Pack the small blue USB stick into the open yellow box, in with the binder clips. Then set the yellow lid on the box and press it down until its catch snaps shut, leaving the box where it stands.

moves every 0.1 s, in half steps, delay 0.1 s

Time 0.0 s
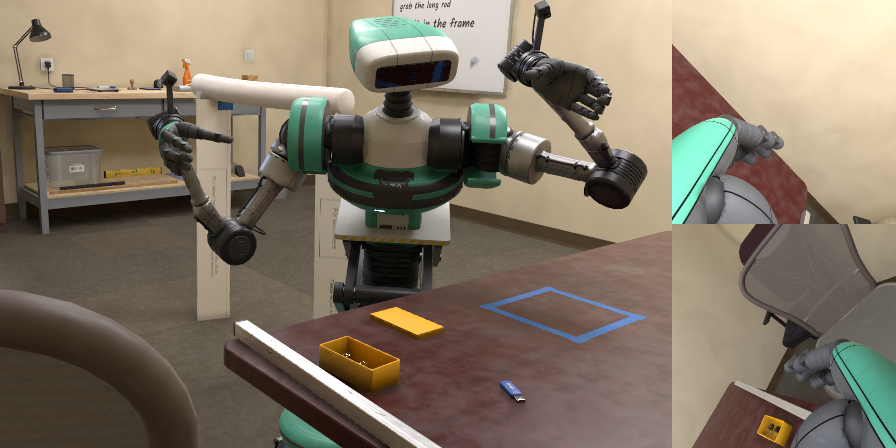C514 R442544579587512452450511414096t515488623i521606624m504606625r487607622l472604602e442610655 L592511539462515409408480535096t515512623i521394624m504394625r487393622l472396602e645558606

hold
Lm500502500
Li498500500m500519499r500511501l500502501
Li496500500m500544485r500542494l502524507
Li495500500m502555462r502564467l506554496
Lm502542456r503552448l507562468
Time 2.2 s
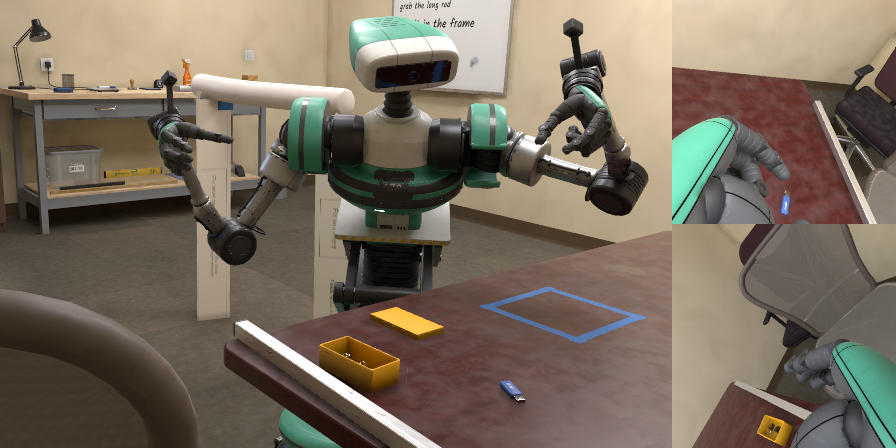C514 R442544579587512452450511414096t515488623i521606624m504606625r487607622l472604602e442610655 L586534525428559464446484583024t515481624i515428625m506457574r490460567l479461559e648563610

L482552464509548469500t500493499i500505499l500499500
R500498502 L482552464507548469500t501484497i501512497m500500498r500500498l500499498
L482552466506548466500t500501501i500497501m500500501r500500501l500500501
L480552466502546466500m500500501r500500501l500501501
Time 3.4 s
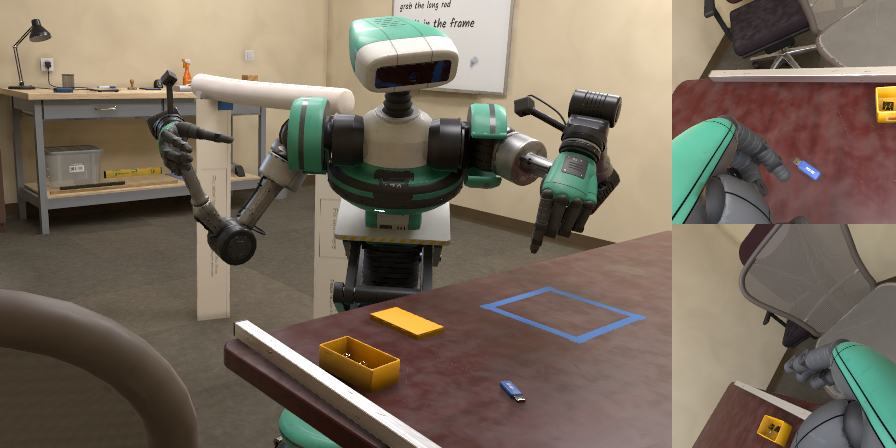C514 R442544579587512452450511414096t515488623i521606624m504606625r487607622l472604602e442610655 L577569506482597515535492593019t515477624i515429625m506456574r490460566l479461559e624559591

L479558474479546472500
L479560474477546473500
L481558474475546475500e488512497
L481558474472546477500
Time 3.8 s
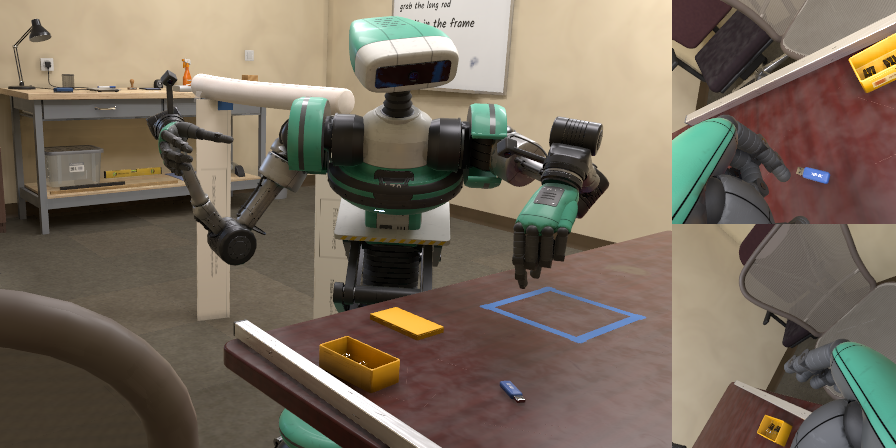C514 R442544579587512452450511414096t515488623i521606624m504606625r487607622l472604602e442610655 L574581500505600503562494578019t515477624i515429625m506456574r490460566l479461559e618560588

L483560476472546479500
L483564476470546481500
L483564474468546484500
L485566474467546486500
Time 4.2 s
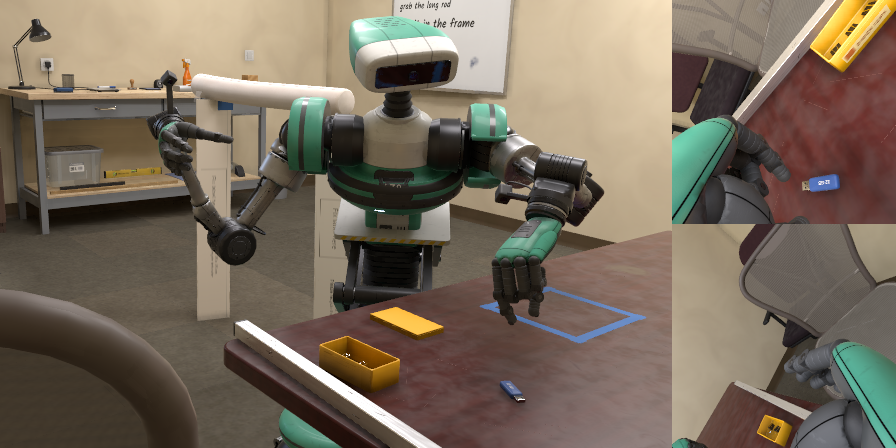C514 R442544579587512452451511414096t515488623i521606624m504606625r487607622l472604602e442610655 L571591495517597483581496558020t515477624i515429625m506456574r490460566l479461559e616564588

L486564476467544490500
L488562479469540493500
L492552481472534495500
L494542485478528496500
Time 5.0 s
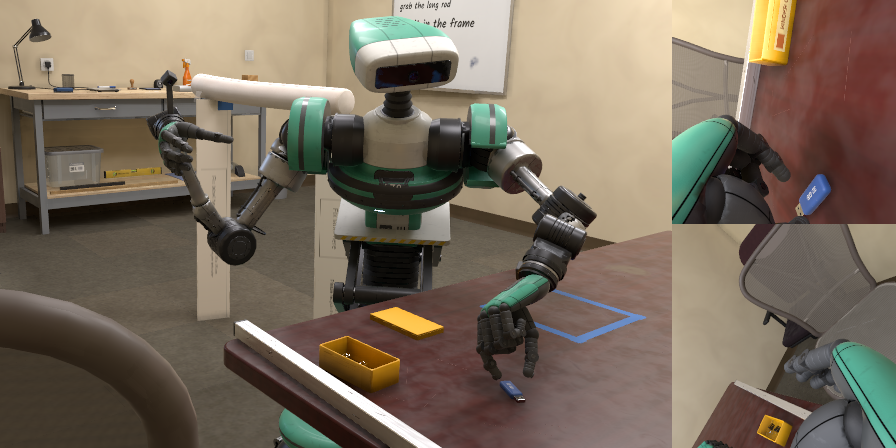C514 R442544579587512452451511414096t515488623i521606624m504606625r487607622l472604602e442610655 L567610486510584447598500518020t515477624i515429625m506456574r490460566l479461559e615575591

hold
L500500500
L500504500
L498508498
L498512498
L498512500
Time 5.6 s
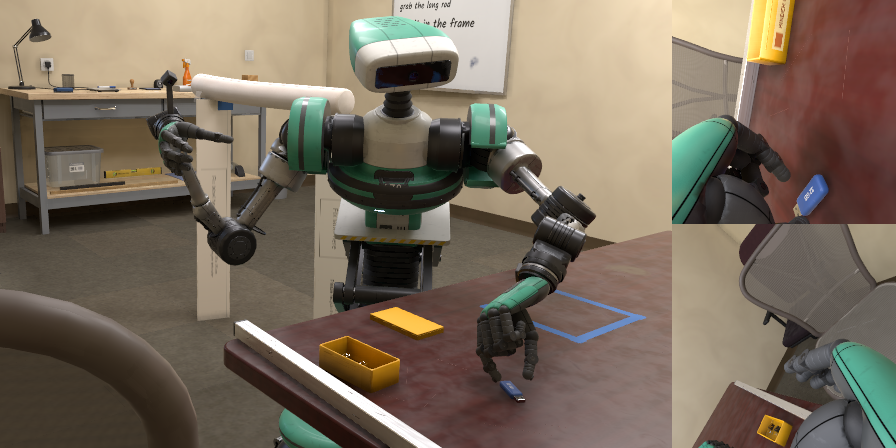C514 R442544579587512452451511414096t515488623i521606624m504606625r487607622l472604602e442610655 L566611486510584447598500518020t515477624i515429625m506456574r490460566l479461559e614576591

L500510500
L500510500
L500510500
L500510500
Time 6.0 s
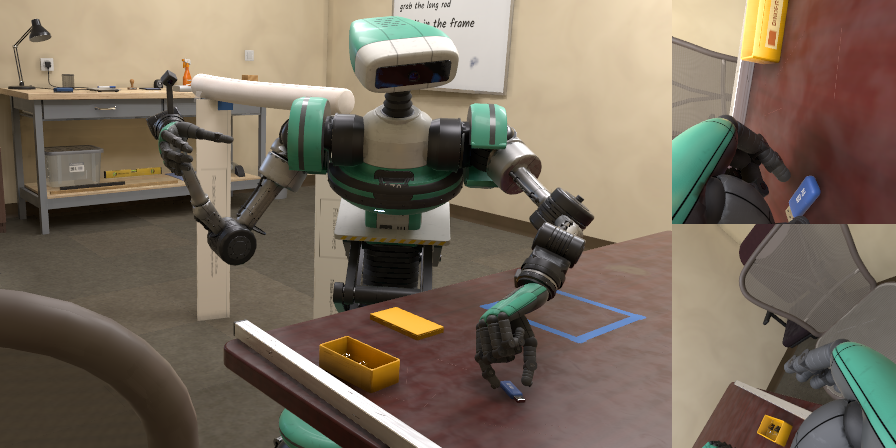C514 R442544579587512452451511414096t515488623i521606624m504606625r487607622l472604602e442610655 L566614486510584447598500518020t515477624i515429625m506456574r490460566l479461559e614576591

L502510500
L502510500
L500510502
L500498500
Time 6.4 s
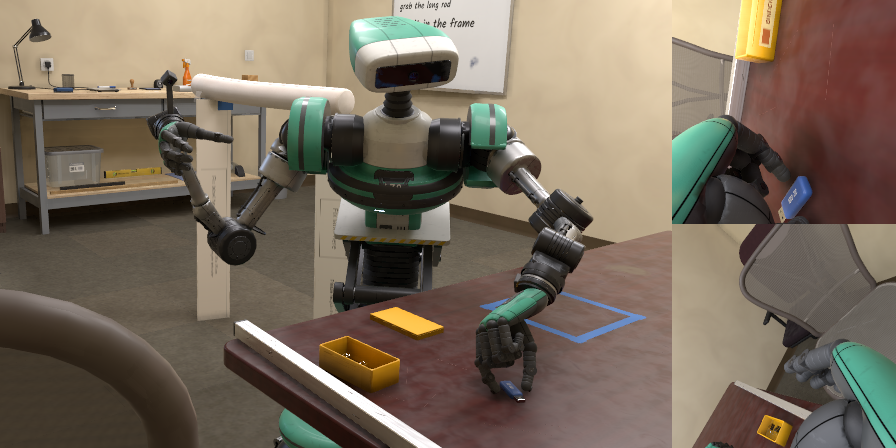C514 R442544580587512452451511414096t515488623i521606624m504606625r487607622l472604602e442610655 L566615486510584446598500518019t515477624i515429625m506456574r490460566l479461559e613577591

hold
hold
hold
hold
hold
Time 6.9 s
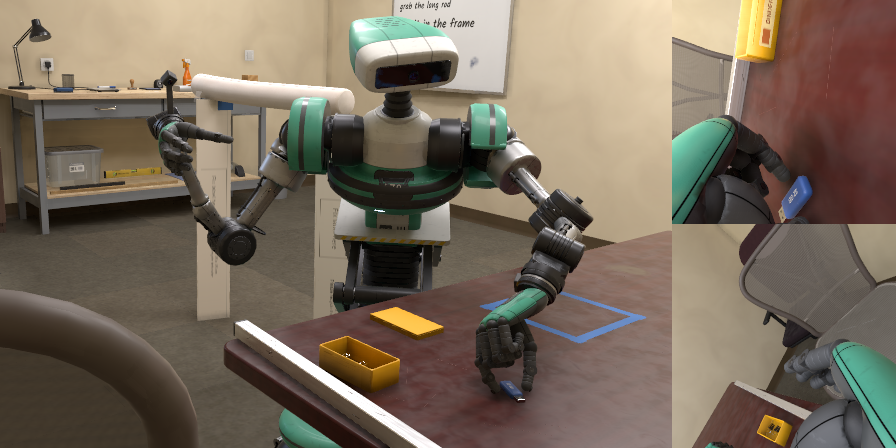C514 R442544579587512452451511414096t515488623i521606624m504606625r487607622l472604602e442610655 L566615486510584447598500518020t515477624i515429625m506456574r490460566l479461559e613577591

Lt500496500i500503500
Li500504500
Lt500496500i500504500
Lt500496500i500504500
Li500504500
Lt500497500i500504500
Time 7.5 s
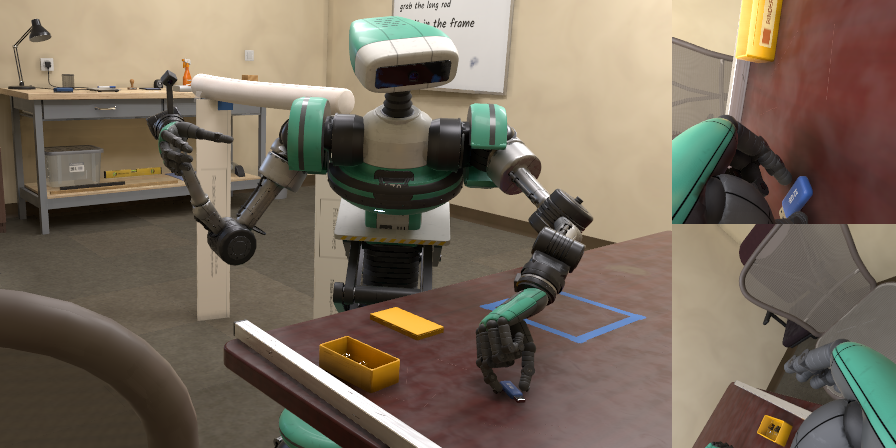C514 R442544579587512452451511414096t515488623i521606624m504606625r487607622l472604602e442610655 L566615486510584447598500518013t515473624i515433625m506456574r490460566l479461559e613577591

Lt500497500i500504500
Lt500496500i500504500
Li500505500
Lt500496500i500505500
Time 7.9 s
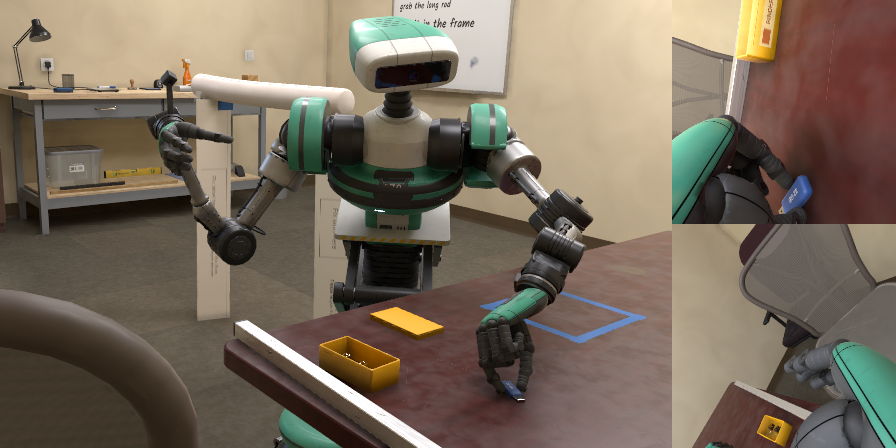C514 R442544579587512452451511414096t515488623i521606624m504606625r487607622l472604602e442610655 L566615486510584447598500518008t515469624i516437625m506456574r490460566l479461559e613577591

L500502500t500497499i500504499r500500499
Lt501493498i501506498m500500497r500500497l500500498
hold
L502504500t501492498i501507498m500500497r500500497l501500497
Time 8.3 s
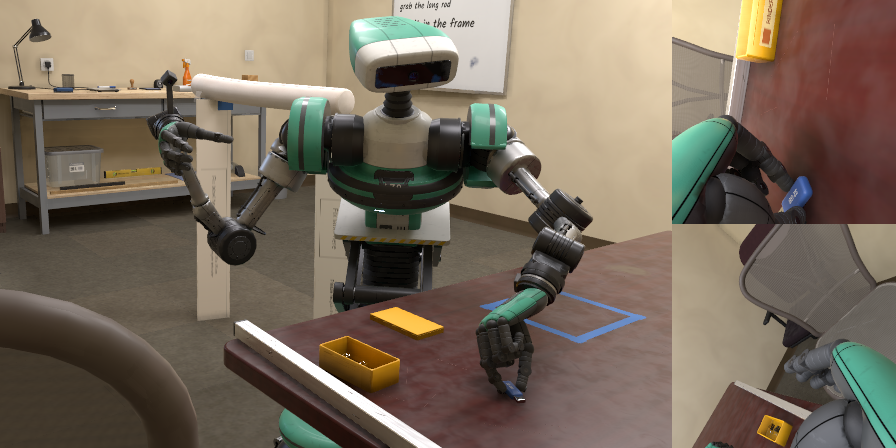C514 R442544579587512452451511414096t515488623i521606624m504606625r487607622l472604602e442610655 L566615486510584447598500518006t515468624i515439626m506456573r490460564l478460558e613577591

Lt501494499m500500497r500500497
Lt501493498m500500497r500500497l501499498
Li501508498m500500497r500500497l500500498
L500502500t501492498m500500497l500500498
Lm500500497r500499498l500500498
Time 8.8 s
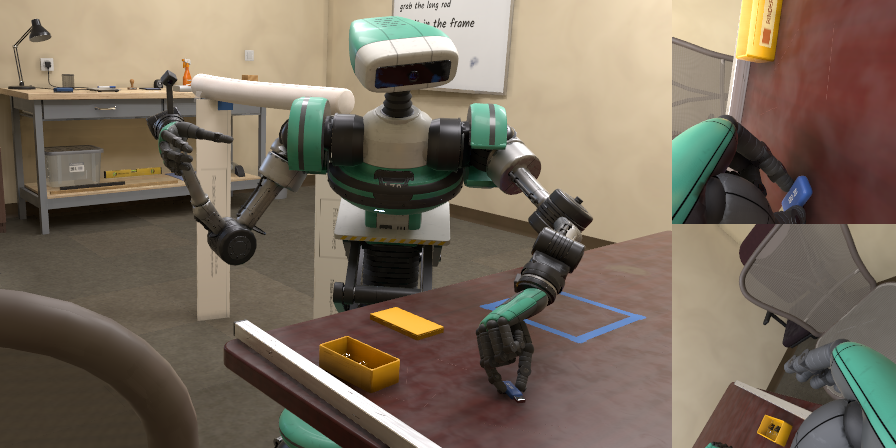C514 R442544580587512452451511414096t515488623i521606624m504606625r487607622l472604602e442610655 L566615486510584446598500518006t515468624i515439626m506456569r490460561l479460555e613577591

Lm500500497l500499498
hold
Lm500500498r499499499
L492486501
L479466504502496500500
L459444508506490501500t500493499i501507498
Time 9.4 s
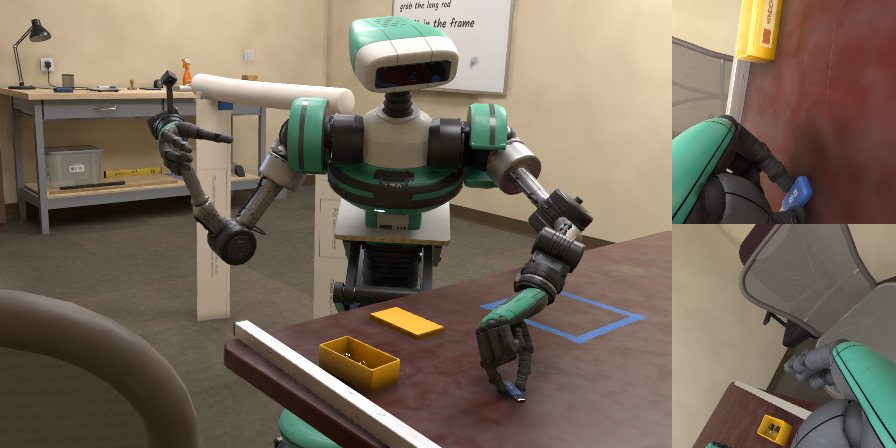C514 R442544579587512452451511414096t515488623i521606624m504606625r487607622l472604602e442610655 L566615486510584447598500518006t515468624i515439626m506456565r490458558l479459552e613577591

L440436514508486501500m500500501
L420442517510482503500t501493498
L405454520512478503500
L397468521514476504500
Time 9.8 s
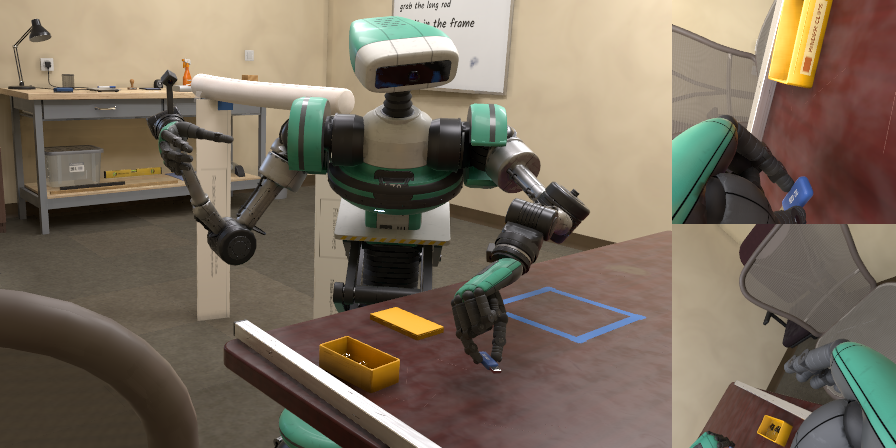C514 R442544579587512452451511414096t515488623i521606624m504606625r487607622l472604602e442610655 L555604488514587452596500527006t515468625i515439626m506456565r490458558l478459552e609573588

L393478521513474505500
L393488523513474505500
L393492523513474507500t500492498i501508498
L399498521511476507500
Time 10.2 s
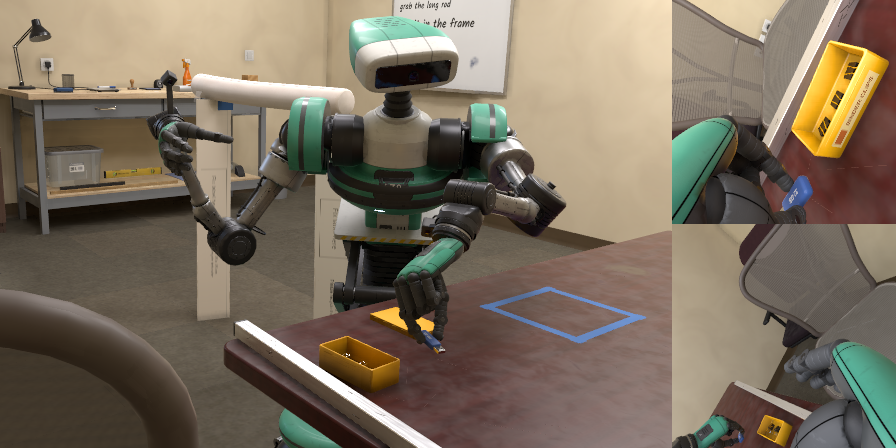C514 R442544579587512452451511414096t515488623i521606624m504606625r487607622l472604602e442610655 L534599492518591463590500544006t515468624i515439626m506456565r490458558l478459552e595569585

L409506520509478507500m500500499
L428510516508482505500r500499499
L446514512506486503500
L469510507504492502500
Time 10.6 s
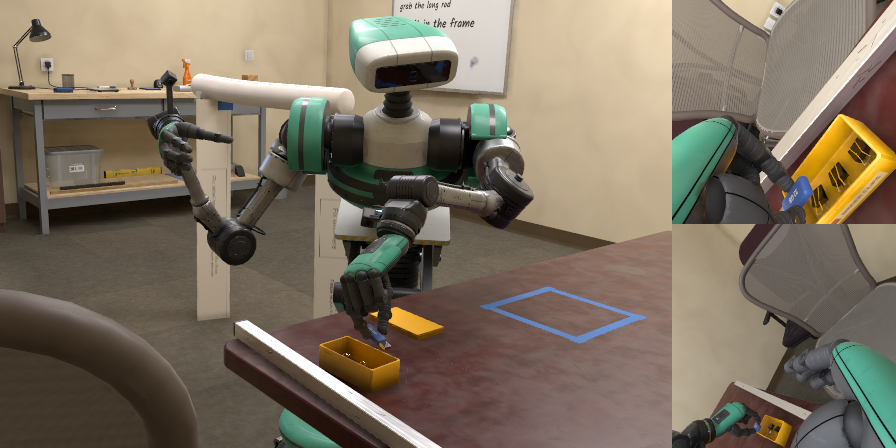C514 R442544579587512452450511414096t515488623i521606624m504606625r487607622l472604602e442610655 L515600496519595473582500557005t515468624i515439626m506456565r490458558l478459552e580565585

hold
hold
hold
hold
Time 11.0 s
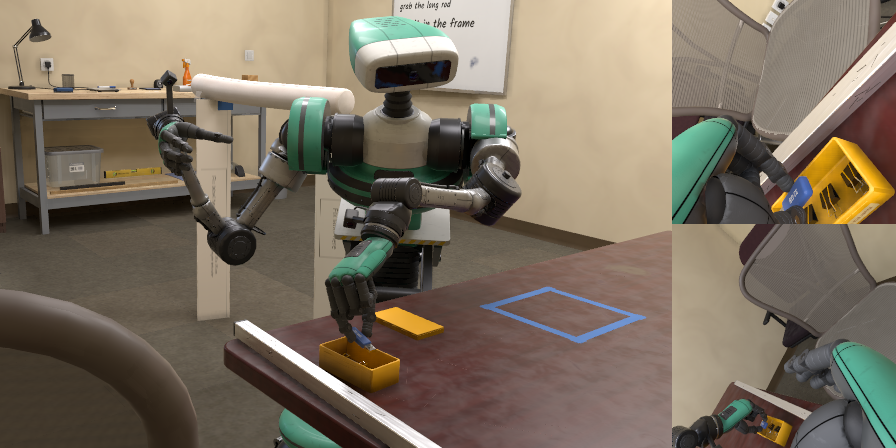C514 R442544579587512452451511414096t515488623i521606624m504606625r487607622l472604602e442610655 L511602497519595476580500560005t515468624i515440626m506456564r490458557l478459552e576565586

L500502500
L500506500
L502510498
L502510498
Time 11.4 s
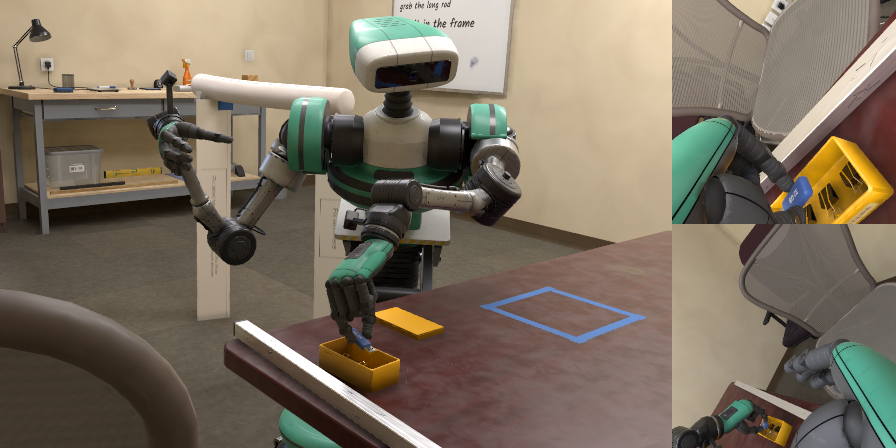C514 R442544579587512452451511414096t515488623i521606624m504606625r487607622l472604602e442610655 L511602497519595476580500560005t515468624i515440626m506456564r490458557l478459552e576565586

L502510500
L500510500
L502512500
L500512500
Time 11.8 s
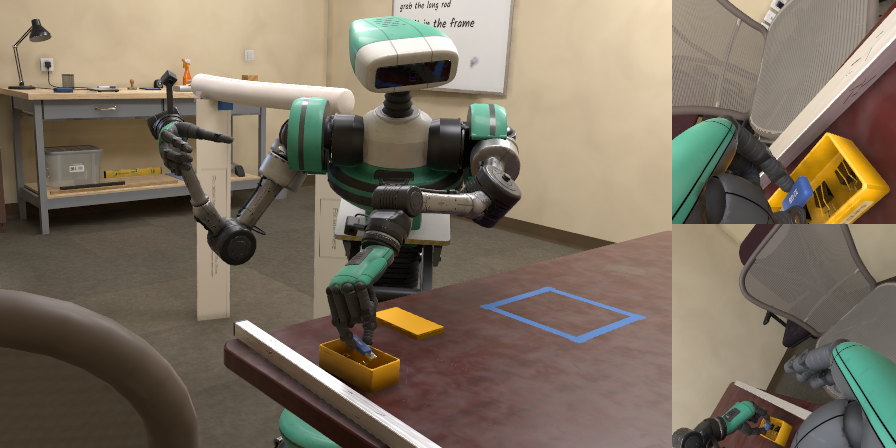C514 R442544579587512452451511414096t515488623i521606624m504606625r487607622l472604602e442610655 L512605497519595476580500560005t515468624i515440626m506456564r490458557l478459552e576566586

L500510500e506500499
L500510500e504500498
L502510500e504502500
L500510500
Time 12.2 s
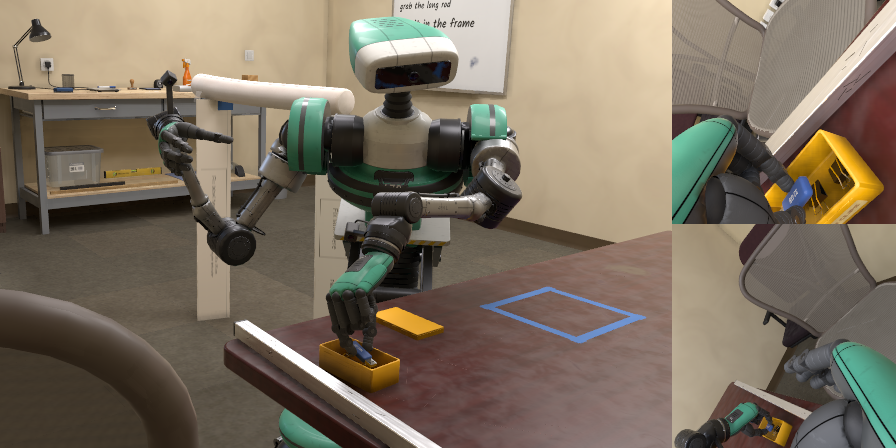C514 R442544579587512452451511414096t515488623i521606624m504606625r487607622l472604602e442610655 L512607497519595476580500560005t515468624i515440626m506456564r490458557l478459552e576566586

L500510500
L500506502
hold
hold
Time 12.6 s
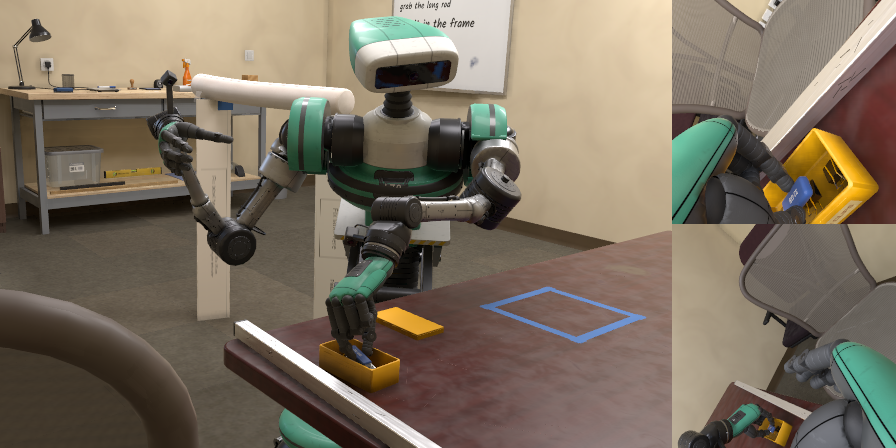C514 R442544579587512452451511414096t515488623i521606624m504606625r487607622l472604602e442610655 L512609497519595476580500560005t515468624i515440626m506456564r490458557l478459552e576567586

hold
Lt501495499i501505498
Lt500499500i500501500
Lt500501500i500499500
Lt500501500i500498500
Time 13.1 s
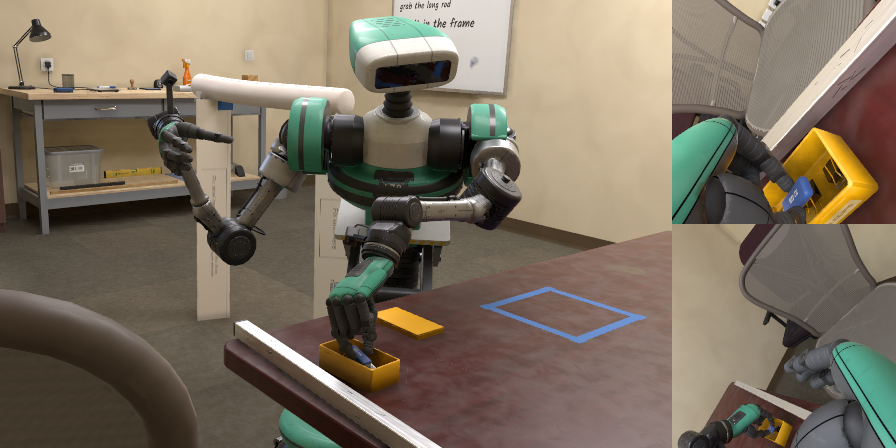C514 R442544579587512452451511414096t515488623i521606624m504606625r487607622l472604602e442610655 L512609497519595476580500560006t515468624i516440626m506456564r490458557l478459552e576567586

Lt500502500i500498500
Lt500503500i499497500
hold
Lm500500501r500500501
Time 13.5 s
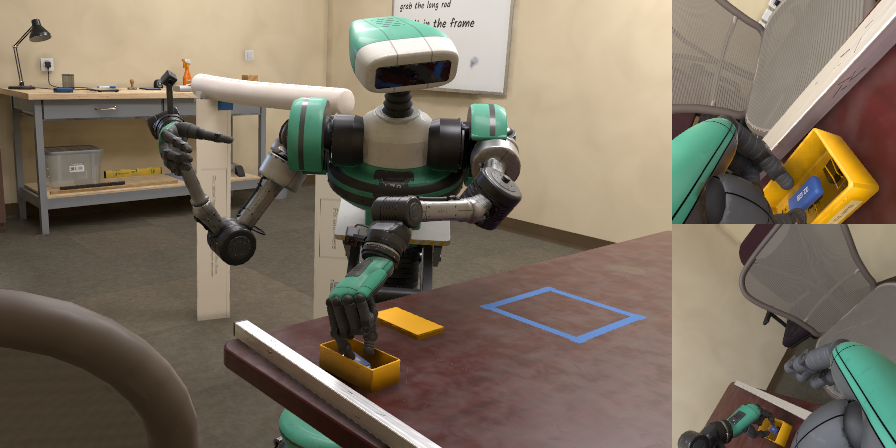C514 R442544579587512452451511414096t515488623i521606624m504606625r487607622l472604602e442610655 L512609497519595476580500560009t515470625i515437626m506456564r490458557l478459552e576567586

Li500498500
hold
L500494500
L500484500t500502500
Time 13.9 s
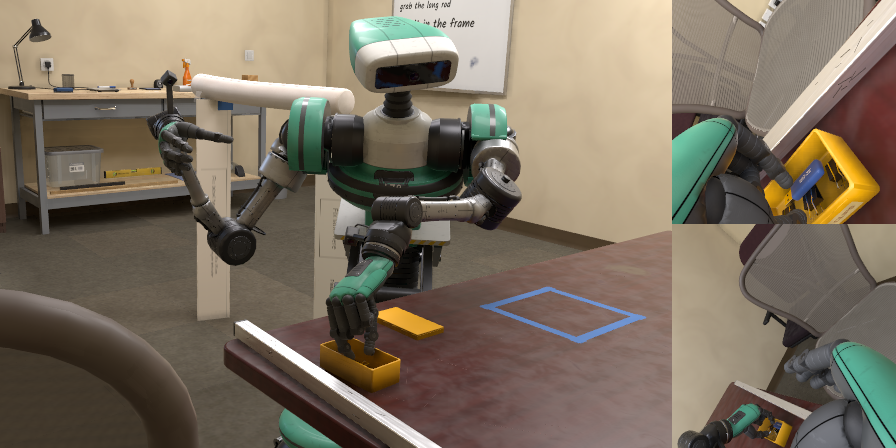C514 R442544579587512452451511414096t515488623i521606624m504606625r487607622l472604602e442610655 L512609497519595476580500560010t515471624i515436626m507456565r490458558l478459552e576567586

L500470500i499498500
L500460500t500499500m500500502r500500502l500501502
L500460500i500501500m500501505r500502504l501502503
L500476500m500500504r500500504l500501505
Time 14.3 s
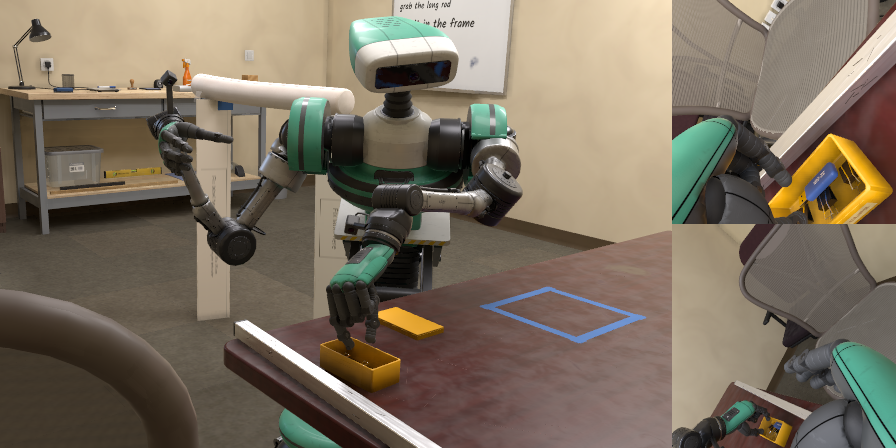C514 R442544579587512452451511414096t515488623i521606624m504606625r487607622l472604602e442610655 L512603497519595476580500560013t515472624i515434626m507456566r490458559l478460553e576565586

L500492502m500499504r500500502
Lm500499503r500500502l500500503
Lr500500502
Lt500501500i500499500m500500502l501500502
L505496509498500500500t500506500i500494500r500500502
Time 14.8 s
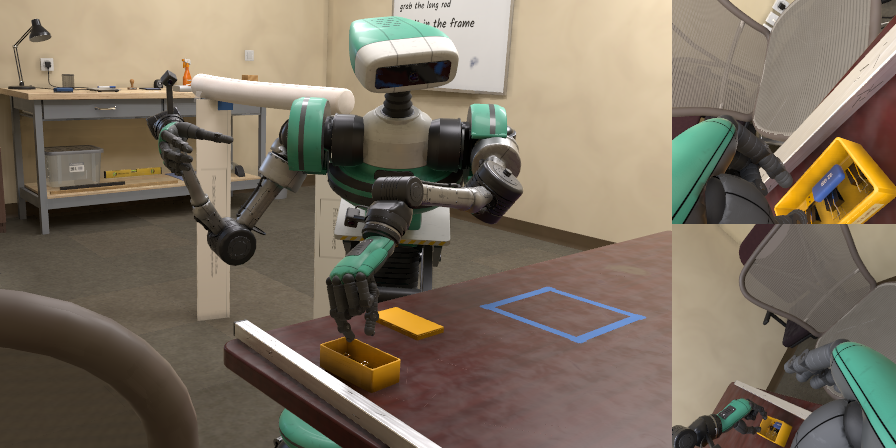C514 R442544579587512452451511414096t515488623i521606624m504606625r487607622l472604602e442610655 L512601497519595476580500560011t515471624i515435626m507456572r490459563l478461558e576564585

L512490521496500498500t500512500i500488500m500500502
L518488536496500498500t500516500i500484500r500501501
L521490545496500498500t501518500i500483500m499501501
L524494555496500496500t500518500i500483500r500501501
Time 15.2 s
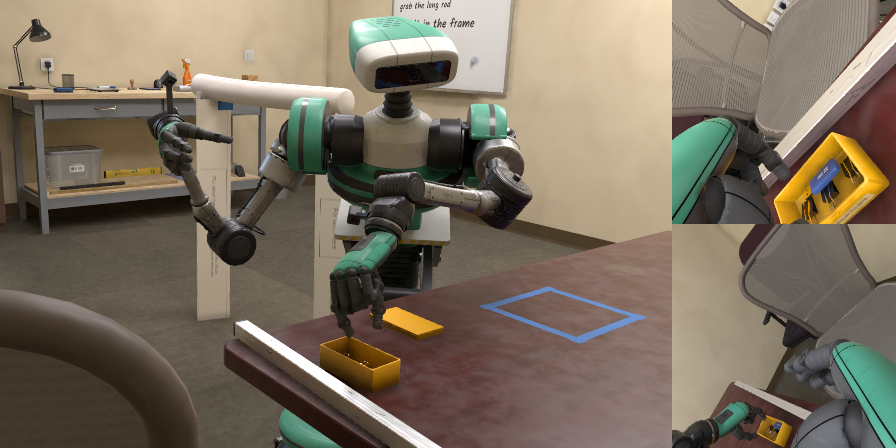C514 R442544579587512452451511414096t515488623i521606624m504606625r487607622l472604602e442610655 L514600501520594474580500560027t515482625i515424626m507456574r490459565l479461560e583567585

L528494561494498495500t500517500i500484500
L529496566494498495500i500490499
L531498568494500495500e561518509
L531500570495500493500
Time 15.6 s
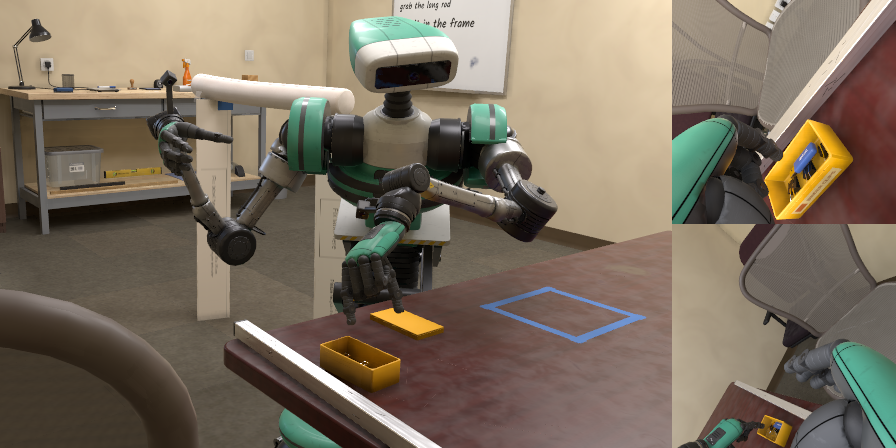C514 R442544579587512452451511414096t515488623i521606624m504606625r487607622l472604602e442610655 L519598512522593470579501561058t515503625i515404626m506457574r490460566l479461560e595573586

L531502570495498493500
L529506570495498493500
L531508568495500493500
L531512568494500495500
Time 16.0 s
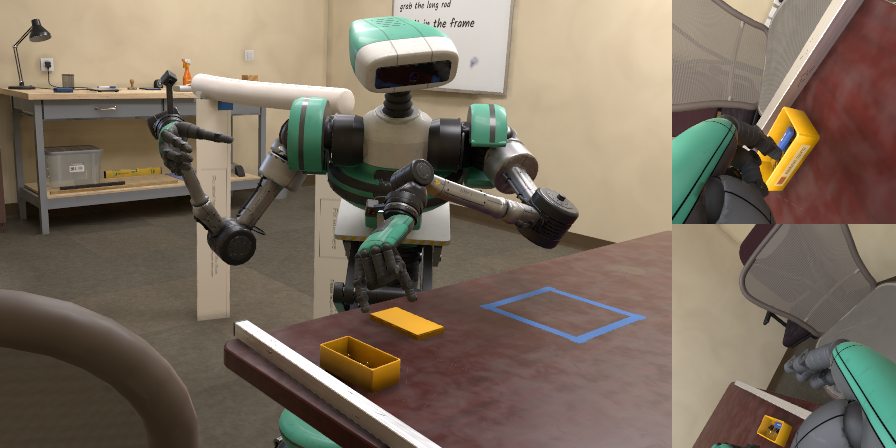C514 R442544579587512452451511414096t515488623i521606624m504606625r487607622l472604602e442610655 L525599526526590465579501561060t515504625i515403625m506457574r490460566l479461560e607577589

L531516568494500495500
L527524563496498496500
L524530555497498494500e532510518
L519532544
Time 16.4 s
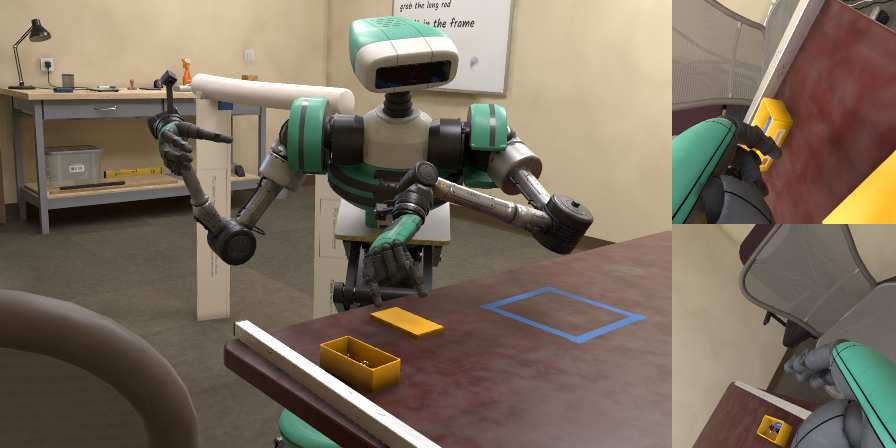C514 R442544579587512452451511414096t515488623i521606624m504606625r487607622l472604602e442610655 L531602540529588461579501561060t515504625i515403625m506457574r490460566l479461560e616580594

L516532536498500496500
L511530527498500498500
L508526519498500498500
L505516511
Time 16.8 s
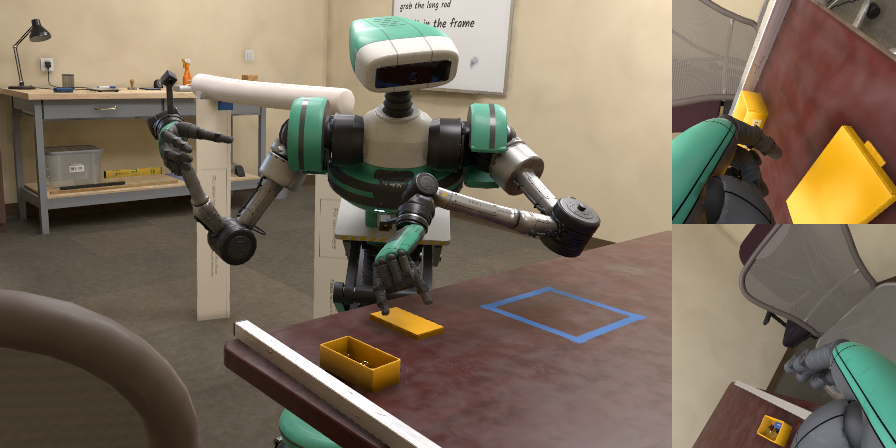C514 R442544579587512452451511414096t515488623i521606624m504606625r487607622l472604602e442610655 L534608547531586460579500561060t515504625i515403625m506457574r490460566l479461560e620583597

hold
L500500502
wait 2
L500500500
L500504500
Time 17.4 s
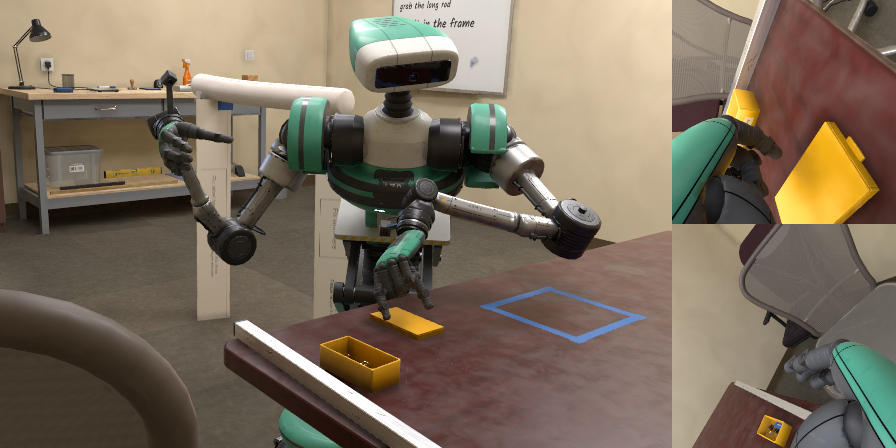C514 R442544579587512452451511414096t515488623i521606624m504606625r487607622l472604602e442610655 L535611549532586460579500562060t515504625i515403625m506457574r490460566l479461560e621584598

L500510500
L500512500
L500512500
L500510502
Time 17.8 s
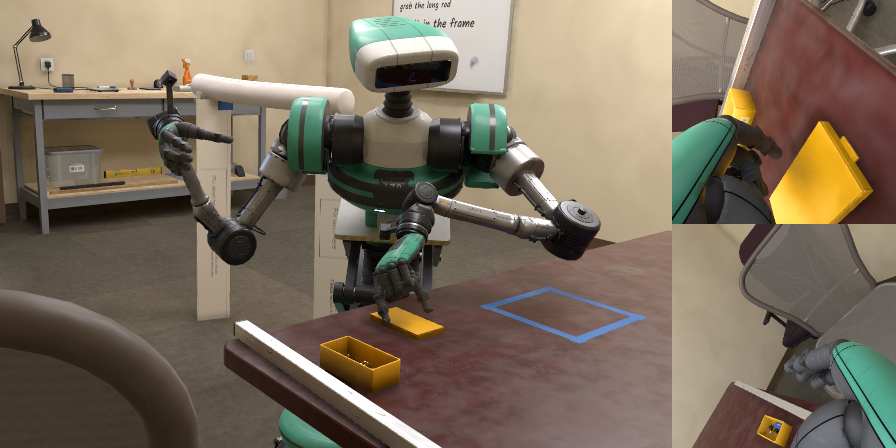C514 R442544579587512452451511414096t515488623i521606624m504606625r487607622l472604602e442610655 L535613549532586460579500562060t515504625i515403625m506457574r490460566l479461560e621584598

L500512502
L500512500
L500512500
L500510500
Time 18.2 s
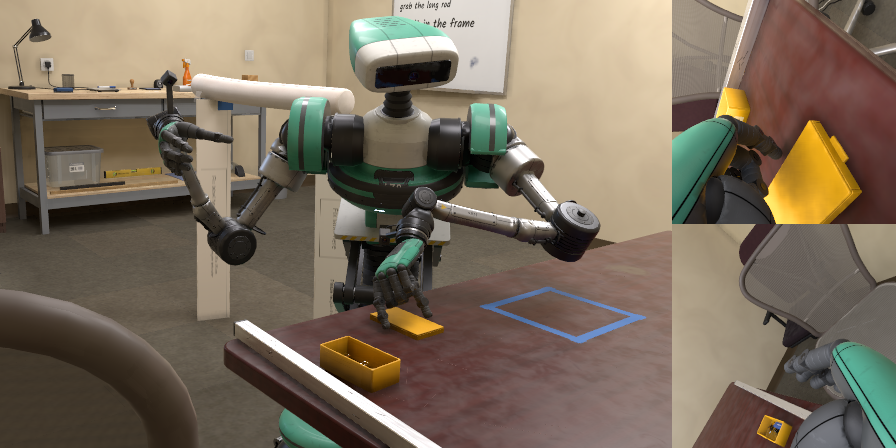C514 R442544579587512452451511414096t515488623i521606624m504606625r487607622l472604602e442610655 L535615549532586460579500562060t515504625i515403625m506457574r490460566l479461560e621585599

L502510500
L502512500
L502498500t501499500
hold
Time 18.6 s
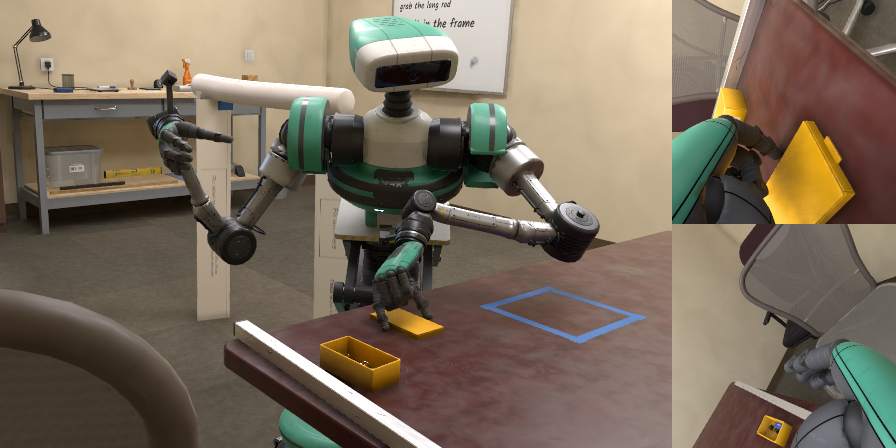C514 R442544580587512452451511414096t515488623i521606624m504606625r487607622l472604602e442610655 L535616549532586460579500562060t513505624i514403625m506457574r490460566l479461560e621586599

L500498498t503499500
Lt501500500
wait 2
Lt501495500i500506500
hold
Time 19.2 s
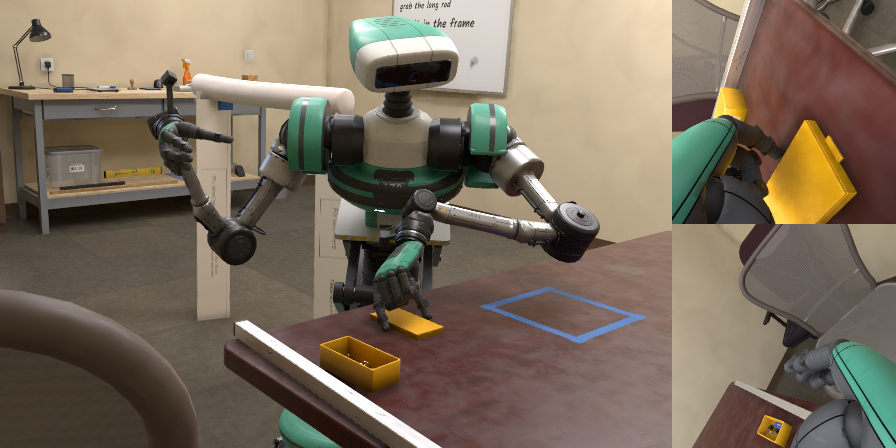C514 R442544579587512452451511414096t515488623i521606624m504606625r487607622l472604602e442610655 L535616549532586460579500562060t514504624i515403625m506457574r490460566l479461560e621586599

Li500506500
L502500500t501495500i500506500
Lt501494500i500506500
Li500506500
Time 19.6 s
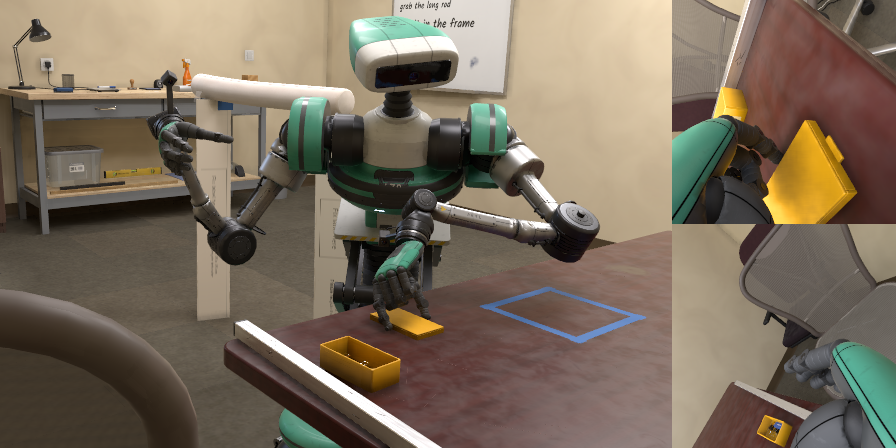C514 R442544579587512452451511414096t515488623i521606624m504606625r487607622l472604602e442610655 L535616549532586460579500562052t514500624i515410625m506457574r490460566l479461560e621586599

L500502500t500494500i500506500
Lt501494500i500506500
Lt501494500i500506500
Lt502498500i501502500
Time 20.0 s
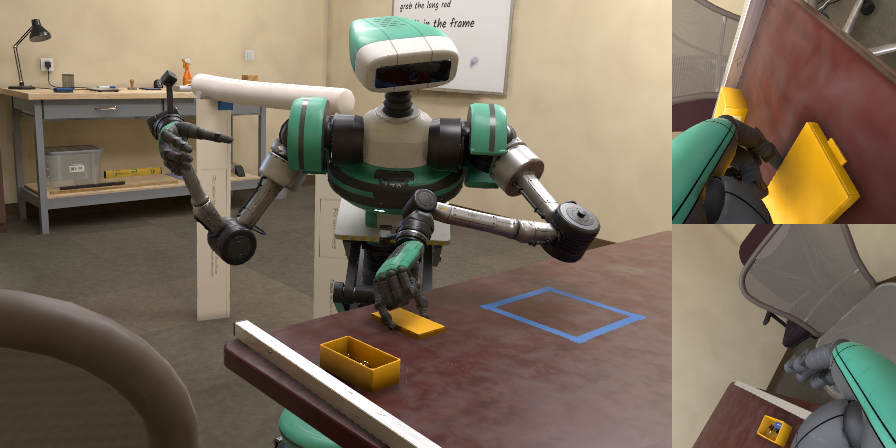C514 R442544579587512452451511414096t515488623i521606624m504606625r487607622l472604602e442610655 L535616549532586460579500562043t514495624i514416625m506457574r490460566l479461560e621586599

L500502498t502494500i501506500m501500499r500500499l500500499
Lt502489501i502510500m501500497r500500497l500500497
Lt501486500i501512499
Lm500500497r500500497
Li501513499m500500497r500500497l501499498
Lt502487500m500500497l501499498
Lm500500497r500500497l501499498
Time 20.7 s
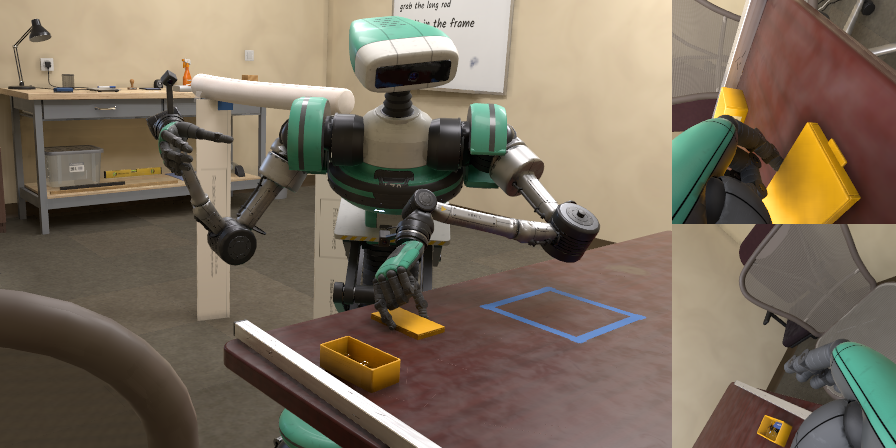C514 R442544580587512452451511414096t515488623i521606624m504606625r487607622l472604602e442610655 L535616549532586460579500562042t513494624i514418625m507456569r490460562l479460556e621586599

Lm500500497r500500497l500500498
hold
L500500498m500500497r500499497l500500498
L497482490
L490462477
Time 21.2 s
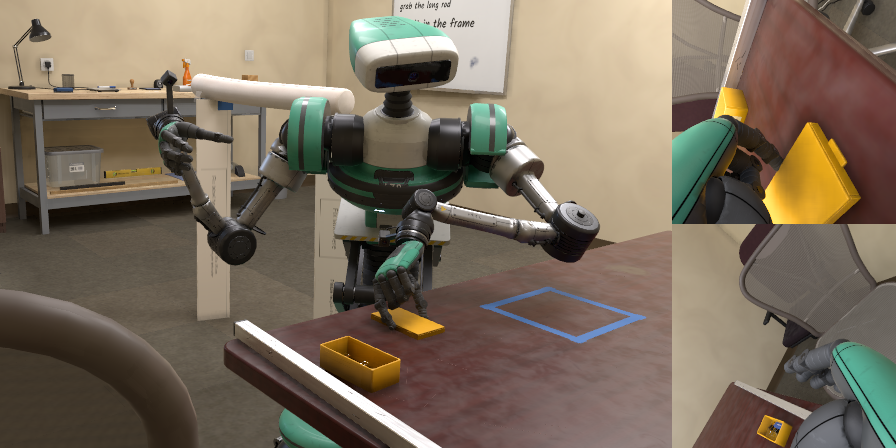C514 R442544579587512452451511414096t515488623i521606624m504606625r487607622l472604602e442610655 L535616549532586460579500562042t514494624i515418625m507456566r490460558l479460553e621586599

L480442458502498500500m500499498r500499499l500499499
L472438441504498498500
L464444422506498499500
L458458409506498499500r499499499l500499499
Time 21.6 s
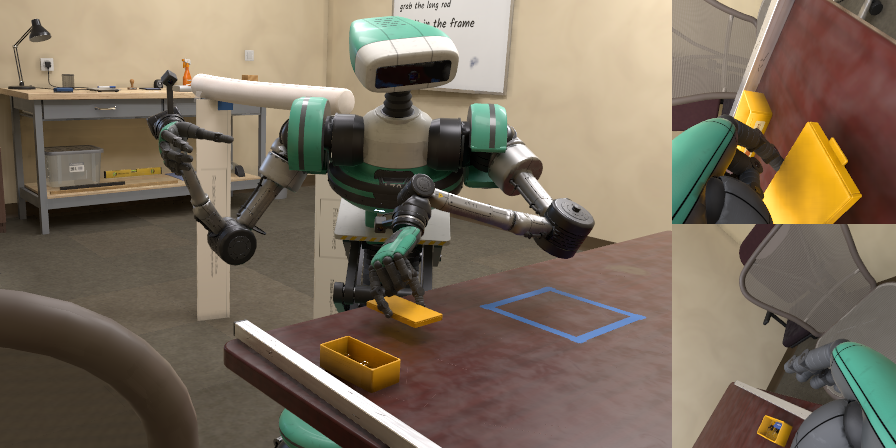C514 R442544579587512452450511414096t515488623i521606624m504606625r487607622l472604602e442610655 L532606541533586462578498562042t515494624i515418625m507456563r490458557l478459552e615582594

L454472402506498499500
L453482400506498499500
L453492398506498501500e412458478
L453498398506498501500e405452484
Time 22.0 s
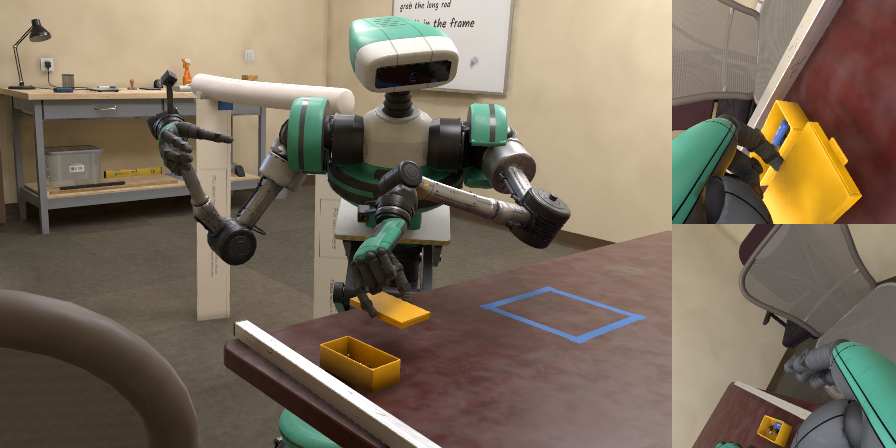C514 R442544579587512452450511414096t515488623i521606624m504606625r487607622l472604602e442610655 L524600524534588466577494563042t515494624i515418625m507455563r490458556l478458551e599575587

L456502405504498500500
L461508417504498500500
L469514434502498500500
L477516453e420456511
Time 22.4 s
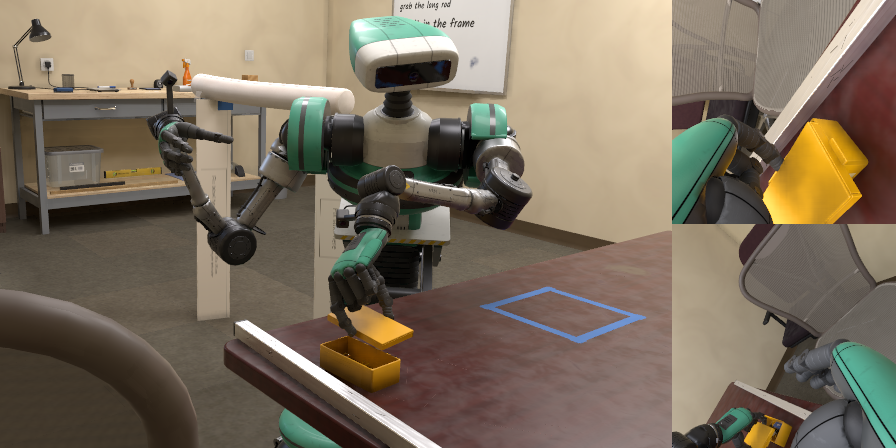C514 R442544579587512452450511414096t515488623i521606624m504606625r487607622l472604602e442610655 L515600504535589472576490564042t515494624i515418625m507455563r490458556l478458551e578565585

L489510473498500500500e453468509
L497500488
hold
hold
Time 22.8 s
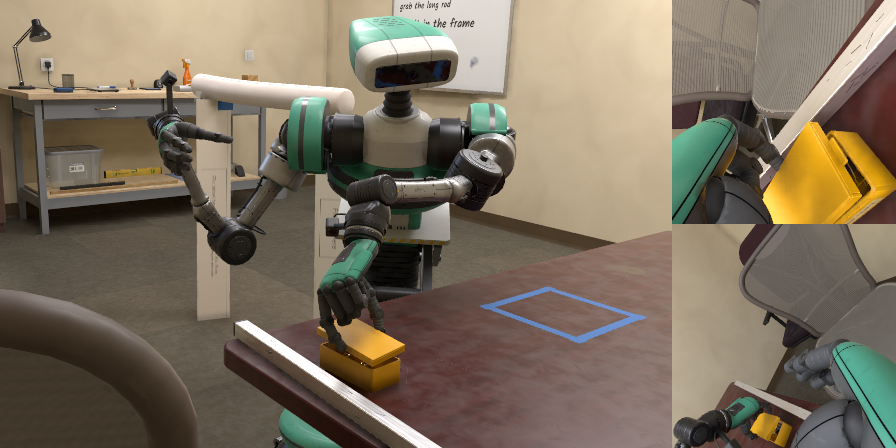C514 R442544579587512452450511414096t515488623i521606624m504606625r487607622l472604602e442610655 L511603496536590474575489565042t515494624i515418625m507455563r490458556l478458551e567558588

hold
L500502498
L500504496t499487499r500499500
L500506496
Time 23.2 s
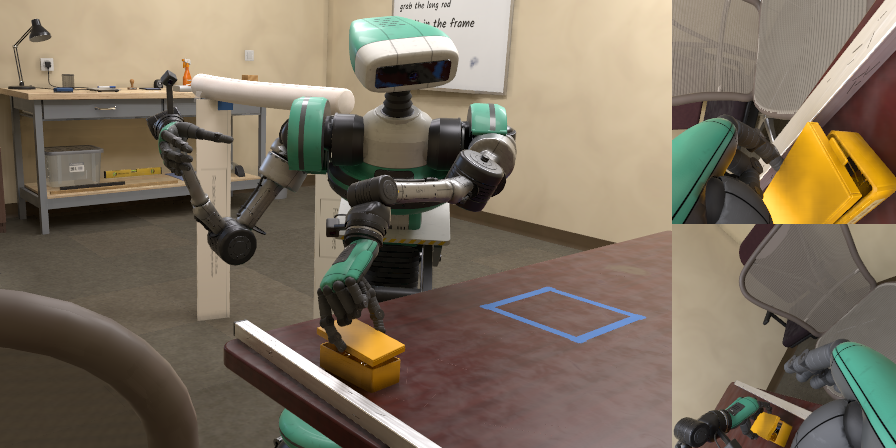C514 R442544579587512452451511414096t515488623i521606624m504606625r487607622l472604602e442610655 L512603496536589473575489565042t515494624i515418625m507455563r490458556l478458551e567558587

L500506496500502500500
L500506498
L500508500e498494498
L500506504e506494497
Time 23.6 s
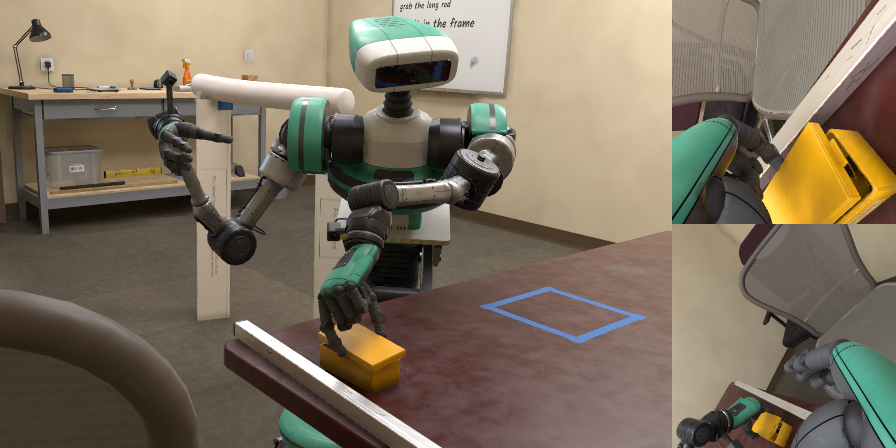C514 R442544579587512452451511414096t515488623i521606624m504606625r487607622l472604602e442610655 L512604495535590473576489564042t513493624i515418625m507455563r490457556l478458551e566558588

L501502506t502487500e515498494
L501500508e521504492
L503500508500498502500e527504491
L501500508495498506500e535506490
